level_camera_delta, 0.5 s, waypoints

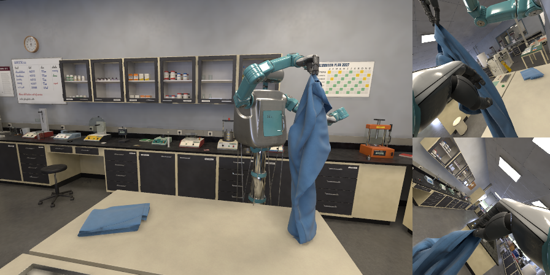R 553 -157 1022, 3 82 -57, 20 -56 -80, 0, tips 14 37 125, 21 47 125, 2 47 125. L 667 154 1178, -59 80 -9, 67 55 50, 36, tips 15 -21 125, 21 -72 126, 4 -72 125. Base. Camera 778, 0 18 98, 100 -1 0

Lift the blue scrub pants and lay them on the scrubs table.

R500499501t505531486i498481491m503490494 L475499497568464525499t500500500m500499500 B500500500
